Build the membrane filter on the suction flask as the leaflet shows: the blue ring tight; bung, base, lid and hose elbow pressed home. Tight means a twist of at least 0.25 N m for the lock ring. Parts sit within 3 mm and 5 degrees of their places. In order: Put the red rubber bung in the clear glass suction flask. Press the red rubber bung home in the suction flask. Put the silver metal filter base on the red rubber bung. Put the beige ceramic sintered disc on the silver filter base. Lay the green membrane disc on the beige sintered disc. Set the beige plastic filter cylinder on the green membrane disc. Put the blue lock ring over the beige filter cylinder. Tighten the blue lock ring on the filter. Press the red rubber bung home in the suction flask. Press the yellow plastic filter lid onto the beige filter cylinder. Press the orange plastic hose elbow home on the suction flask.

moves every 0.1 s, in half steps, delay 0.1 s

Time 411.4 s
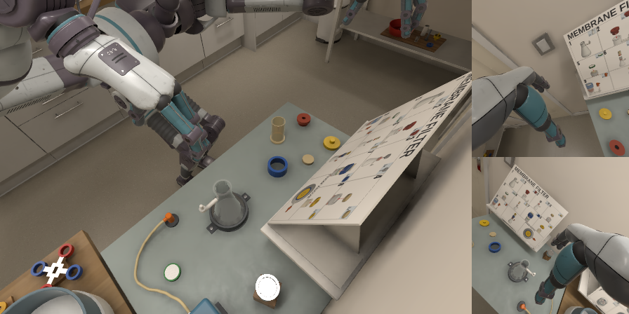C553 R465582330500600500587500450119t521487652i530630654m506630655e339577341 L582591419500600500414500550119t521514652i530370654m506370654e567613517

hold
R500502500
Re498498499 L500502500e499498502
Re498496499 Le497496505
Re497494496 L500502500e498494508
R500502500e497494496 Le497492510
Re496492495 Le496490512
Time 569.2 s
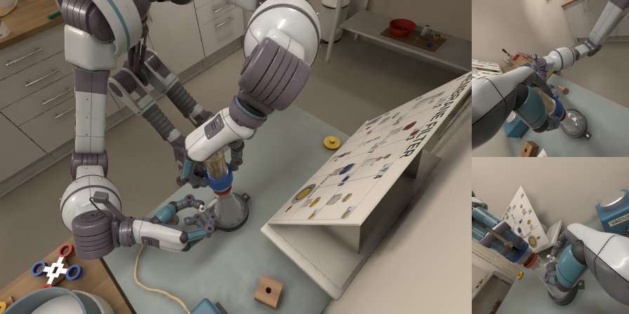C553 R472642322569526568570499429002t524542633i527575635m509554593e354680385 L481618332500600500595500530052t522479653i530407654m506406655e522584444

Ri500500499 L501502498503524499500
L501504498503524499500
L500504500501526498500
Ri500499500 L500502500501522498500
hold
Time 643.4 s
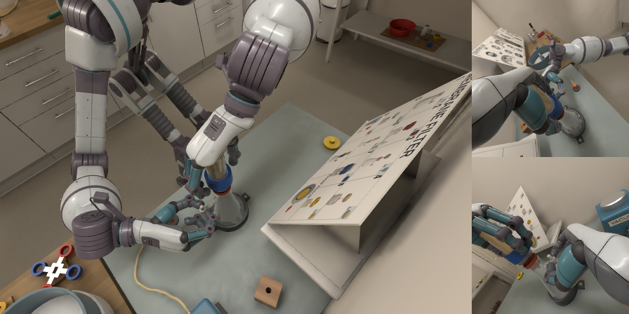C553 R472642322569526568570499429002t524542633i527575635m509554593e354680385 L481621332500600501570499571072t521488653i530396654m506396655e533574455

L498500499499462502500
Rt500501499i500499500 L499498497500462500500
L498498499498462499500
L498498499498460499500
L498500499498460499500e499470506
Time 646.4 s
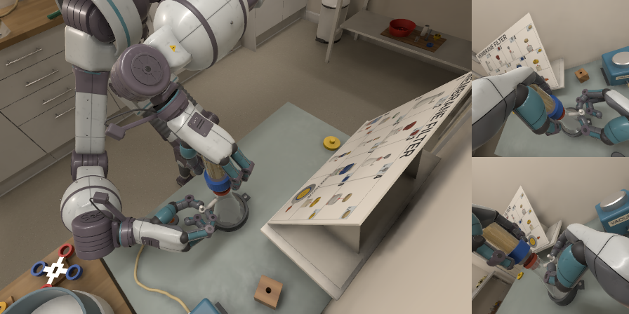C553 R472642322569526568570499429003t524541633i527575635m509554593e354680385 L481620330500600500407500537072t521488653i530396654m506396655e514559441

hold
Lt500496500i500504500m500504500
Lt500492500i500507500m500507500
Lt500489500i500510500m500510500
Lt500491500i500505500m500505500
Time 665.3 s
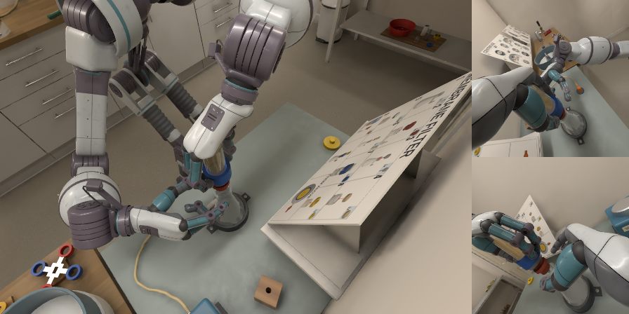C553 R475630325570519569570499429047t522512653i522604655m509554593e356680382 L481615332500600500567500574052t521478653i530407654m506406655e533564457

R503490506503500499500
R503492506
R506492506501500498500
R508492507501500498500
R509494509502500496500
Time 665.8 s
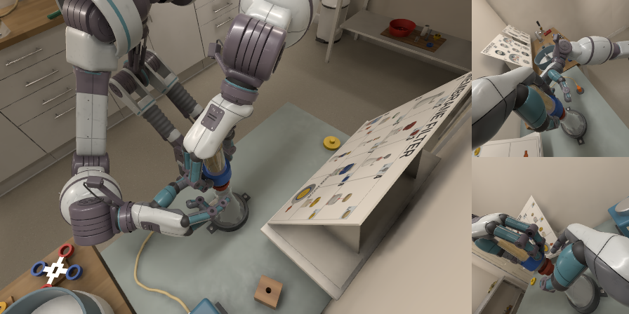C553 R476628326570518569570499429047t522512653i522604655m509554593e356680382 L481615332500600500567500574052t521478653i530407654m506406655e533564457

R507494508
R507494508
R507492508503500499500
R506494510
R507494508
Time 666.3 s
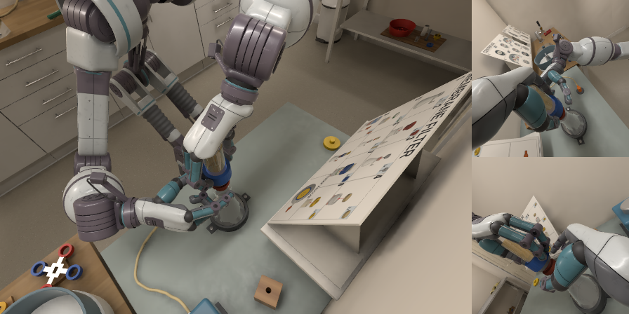C553 R478626328570515569570500429047t522512653i522604655m509554593e357681382 L481615332500600500567500574052t521478653i530407654m506406655e533564457

R507494508501500498500
R507494508
R506496506
hold
hold
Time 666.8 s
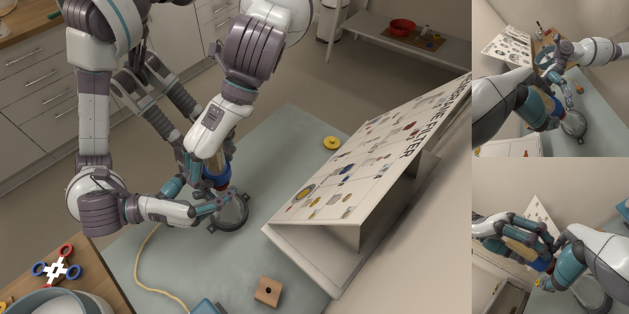C553 R480625330570514570570500429047t522512653i522604655m509554593e358681382 L481615332500600500567500574052t521478653i530407654m506406655e533564457

hold
R499496502t500503500i500498500
R501494503t500506500i500494500
R501494503t500509500i500491500
Rt500510500i500490500
Rt500510500i500490500
Rt500499500i500498500m500500499
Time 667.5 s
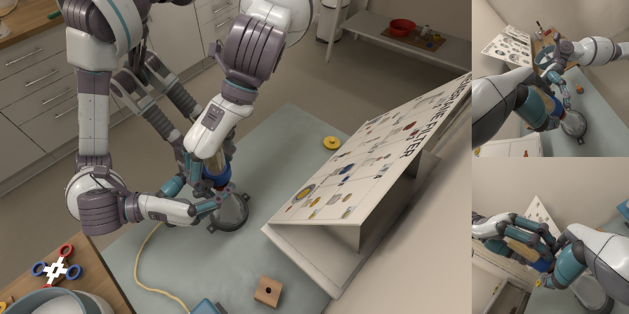C553 R480624330570514570570500429033t522521653i522595655m509554593e358681382 L481615332500600500567500574052t521478653i530407654m506406655e533564457

Rt500507499i501492499m500500497
Rt501516497i502483497m500499496
Rt502522496i503478495m500500496
Rm500500496
Rt502523495i504477494m500500496
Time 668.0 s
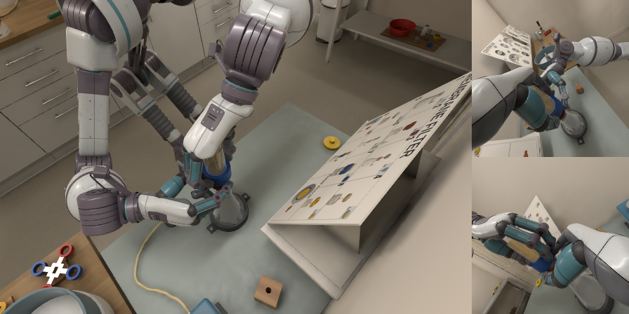C553 R480624330570514569570500429025t522526653i522589654m509554589e358681382 L481615332500600500567500574052t521478653i530407654m506406655e533564457

Rm500500496
Rm500500496
Rm500500496
hold
Rt502523495m500500497
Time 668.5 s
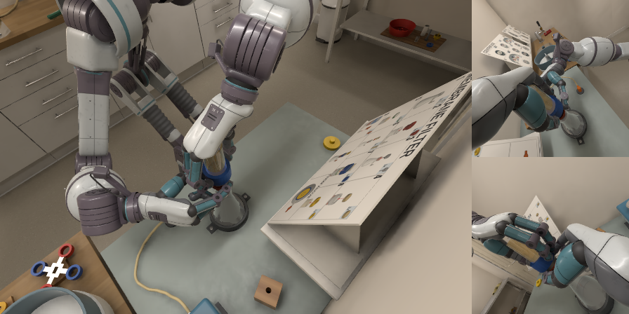C553 R480624330570514570570500429025t522526653i523589654m509554582e358681382 L481614332500600500567500574052t522478653i530406654m506406655e533564457

hold
Rm500501498
L500500500498502499500
L500500500498504499500
L499500502500506500500
L499498502500506500500
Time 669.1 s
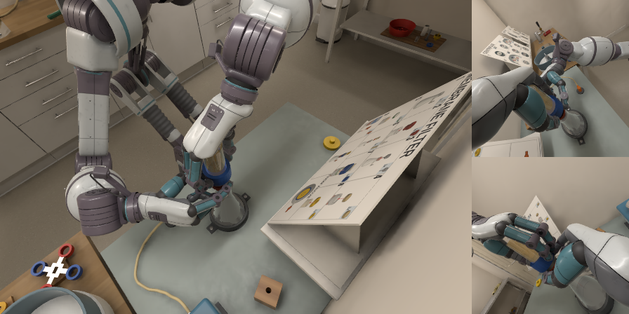C553 R480624330570514569570500429026t522526653i523589654m509555579e358681382 L481615332500600500568500574052t522478653i530406654m506406655e533564457

L500498500500506500500t501482497i499511499m500507498
L500498500500506500500
hold
L500498500500504500500
L500498500500506500500t499483497i500511498
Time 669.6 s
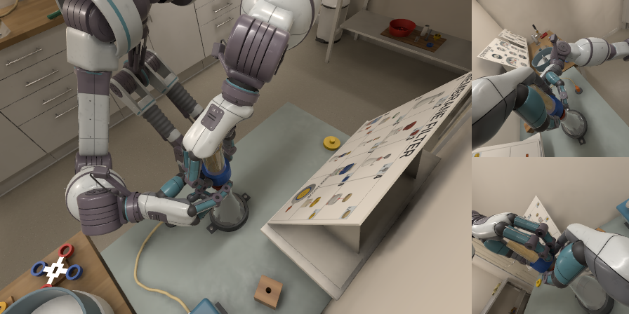C553 R480624330571514569570499429026t521526653i523589654m509555579e358681382 L481615332500600500571500570052t523478653i530406655m505406654e532565456

Rt503523495i502478495m500501499 L500500500500506500500
L500500500500506500500
L500500500500506500500
L500498500500506500500
hold
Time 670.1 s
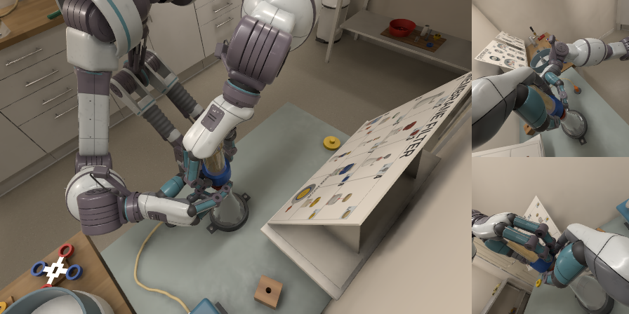C553 R480624330571514569570499429026t522526653i522589654m509556578e358681382 L481615332500600500574500567052t523478653i530406655m505406654e532567455

Rt502522495i503479495 L499500502500504500500
L499500502t497484497m501506499
L499498502500504500500
hold
L500498500500504500500
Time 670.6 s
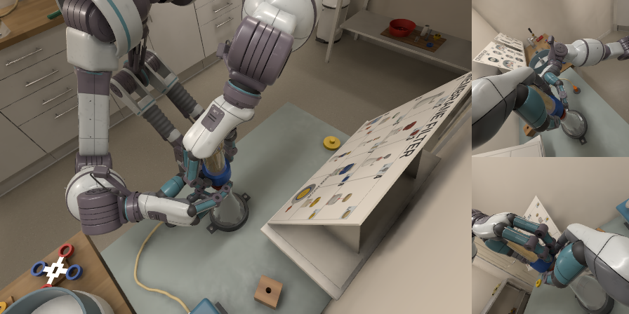C553 R480624330571514569570499428026t522525653i522588654m509556578e358681382 L481614332500600500576500565052t523478653i530406655m506406655e531567455

hold
hold
L499498502500504500500
hold
Lt496484497i500510498
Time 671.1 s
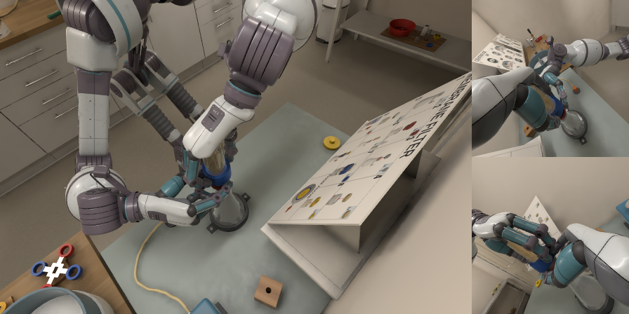C553 R480624330571514569570499428026t522525653i522588654m509556578e358681382 L481614332500600500577500564052t523478653i530406655m506406655e531568454

hold
L500498500501504498500
hold
L500498500500504500500
L502500501500504500500
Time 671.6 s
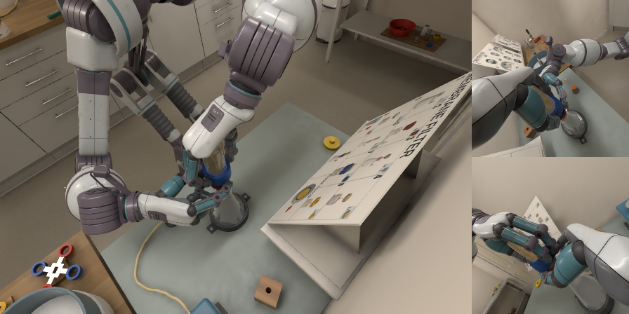C553 R480624330571514569570499428026t522525653i522588654m509556578e358681382 L481614332500600500577500563052t523478653i530406654m506406655e531568454

L501500503500504500500
L501498503500504500500
hold
L500498500500504500500t495484497i500511499
hold
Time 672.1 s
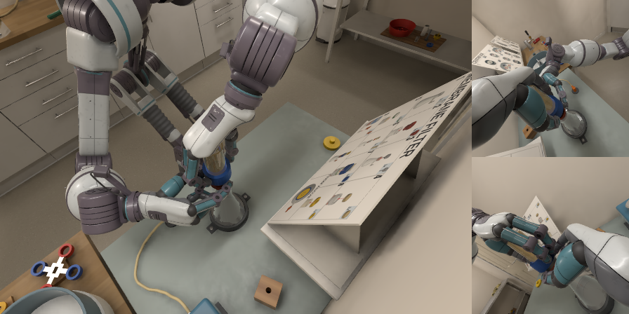C553 R480624330571514569570499428026t522525653i522588654m509556578e358681382 L481614332500600500578500562052t523478653i530406654m506406655e531569454

L500500500500504500500
hold
L499498502500504500500
L499498502t495485497i500510498
hold
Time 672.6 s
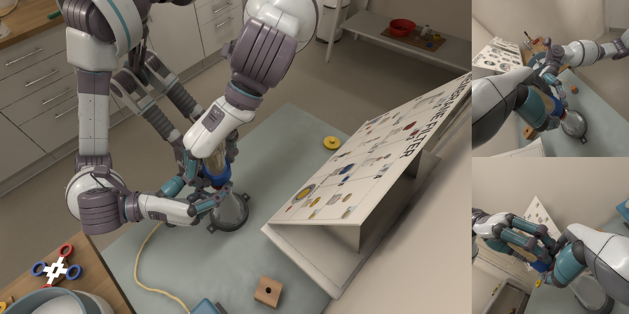C553 R480624330571514569570499428026t522525653i522588654m509556578e358681382 L481614332500600500579500561052t522478653i530406655m506406655e530569453

L500500500500504500500t495486497
Li500509499
Lt496484497i500510499
L499498502501504498500t496483497m501507498
Li500511498
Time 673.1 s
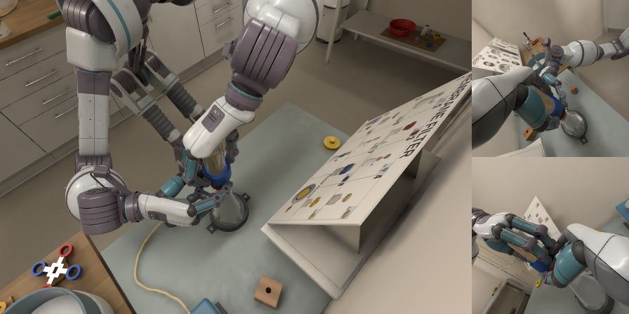C553 R480624330571514569570499428026t523525653i522588654m509556578e358681382 L481614332499600500580500560052t522478653i530406655m506406655e530569453

Rt500523495
L500500500
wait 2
Rt500522495i503480496
hold
Ri503481496 L502498501498504499500
L502498501498506499500
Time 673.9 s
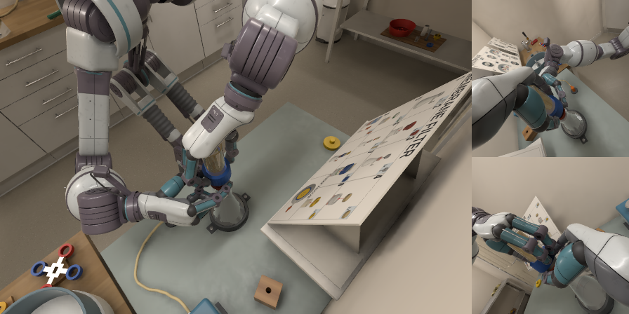C553 R480624330571514569570499428027t522525653i522588654m509556578e358681382 L481615332500600500580500559052t522478653i530407654m506406655e530569453

L502498501500508500500
Rt503518496i503482496 L500500500502508501500e492500493
Rt503517496i502483496 L500500500500508500500
Ri502484497
Rt502517497i502485497 L499504502500506500500
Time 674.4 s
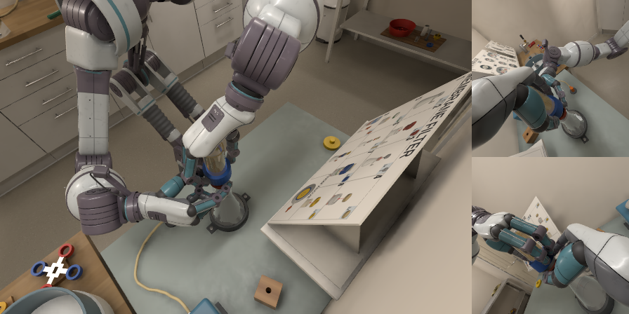C553 R480624330571514569570499428025t520527653i522587654m509556578e358680383 L481614332500600500583500556052t521478653i530407654m506406655e529569452

L500500500500508500500
L500500500500508500500
L500500500500508500500
Rt503516496
Rt503516497i502486498 L500500500500506500500
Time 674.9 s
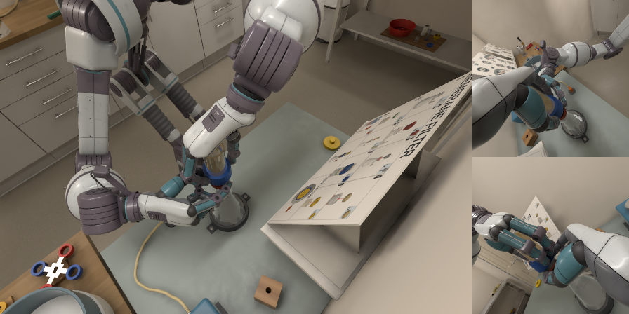C553 R480624330571514569569499428025t520526653i522588654m509556578e358680383 L481614332500600500586500552052t521478653i530407654m506406655e528570451

Rt503515497
Ri502487498
hold
Rt502509499i501493499
Rt502505499i500497499
Rt501503500i500498500
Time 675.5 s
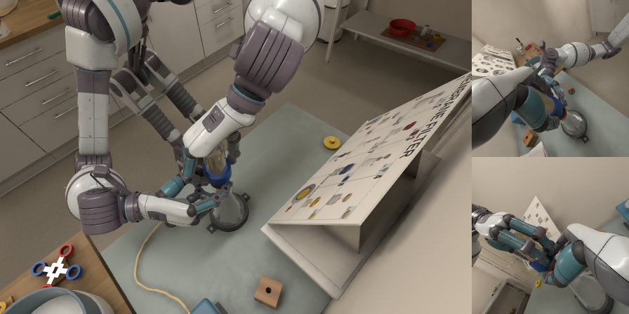C553 R480624330571514569569499428025t521526653i522588655m509556578e358680383 L481614332500600500586500551052t521478653i530407654m506406655e528571451

Rt500501500i500499500
Rt500500499i500499500
Rt501500500i500499500 L500500500498502499500t500483498
Rt501499500i500499500
Rt501499500i500500499
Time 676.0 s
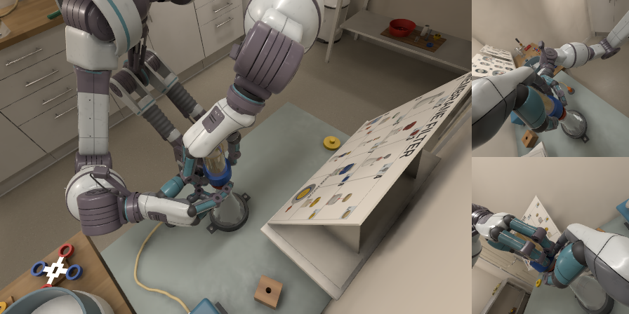C553 R480624330571514569570499429029t520525653i522591655m509556578e358680382 L481615332500600500587500550052t518479653i531407654m506406655e528571451

Rt501495500i500503500m500500501 Lt502483497i499509499
Rt501492500i499507500m500499506
Rt501491500i500511500m500500507
Ri500508500m500500507 Lt502485498i499509499
Rt500498500i500503500m500500507
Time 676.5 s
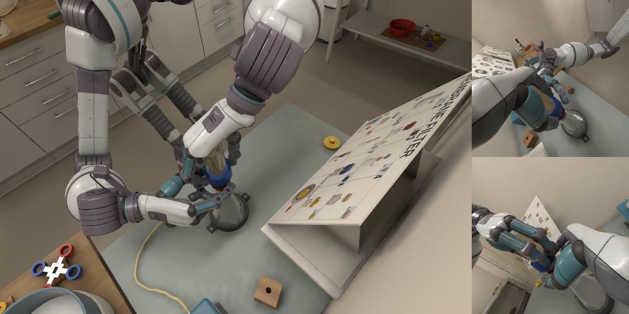C553 R480624330570514569570499429040t521517653i521599655m509555584e358680382 L481615332500600500587500550052t519478653i531407655m506406655e528571451

Rm500499506
Ri500499500m500499505 Li499508499m500507498
Lt502486498
hold
hold
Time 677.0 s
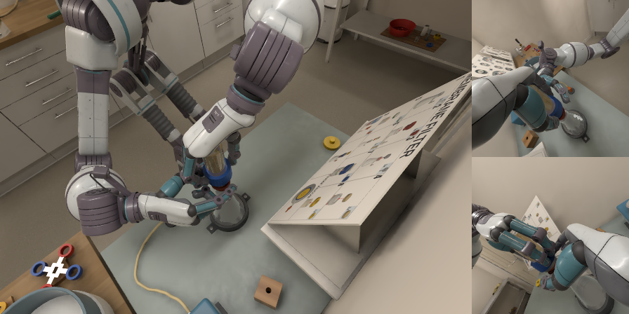C553 R480624330570514570570499429043t521515653i521601655m509554593e358680382 L481615332500600500587500550052t521479653i530407655m506406655e528571451

hold
R494498494
R488496489
R479492480
R473490474
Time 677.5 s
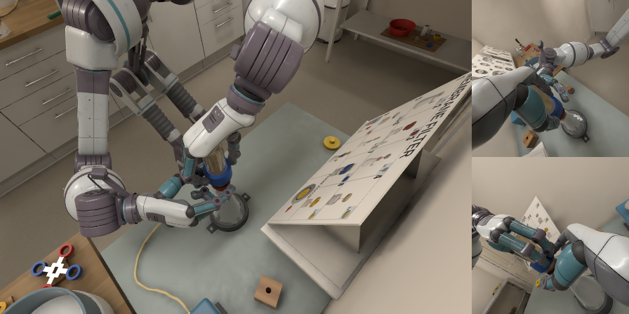C553 R478623329571514569570499429043t521515653i521601655m509554593e358679382 L481615332500600500587500550052t521479653i530407655m506406655e528571451

R466492470
R462496470e491494491
R459496471493498508500
R456496472485498515500
R454498475480500521500
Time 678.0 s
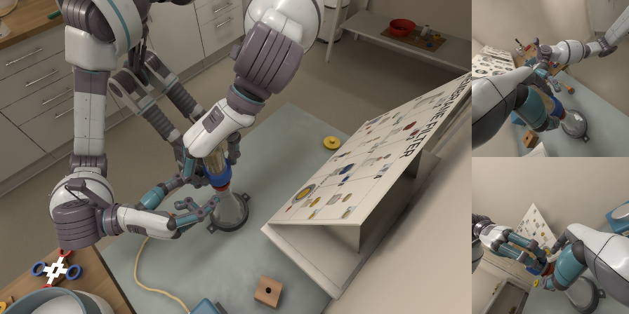C553 R470622322570516569570500429043t521515653i521601655m509554593e355677379 L481615332500600500587500550052t521479653i530407655m506406655e528571451

R453508481477500522500
R452512488477500522500
R455514491479498523500
R456520497478498524500
R459524500476498523500
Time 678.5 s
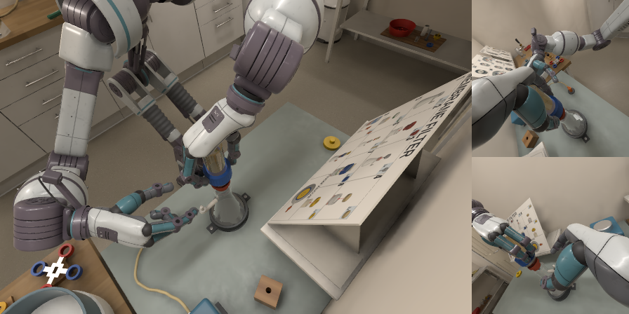C553 R458626317564543564571500429043t521515653i521601655m509554593e341666373 L481615332500600500587500550052t521479653i530407655m506406655e528571451

R461528504476500523500
R462530507479500523500
R467532507479500523500
R468536508478498524500
R472538510478498524500
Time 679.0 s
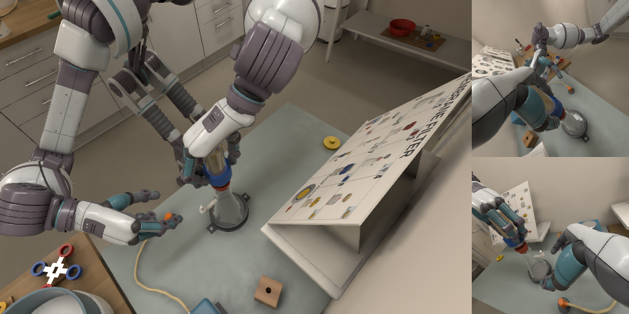C553 R448633318555564554571499429043t521515653i521601655m509554593e334662375 L481615332500600500587500550052t521479653i530407655m506406655e528571451

R475540514476498523500
R474542515477500522500
R472540519477500522500
R473538517480500521500
R476532514482498520500
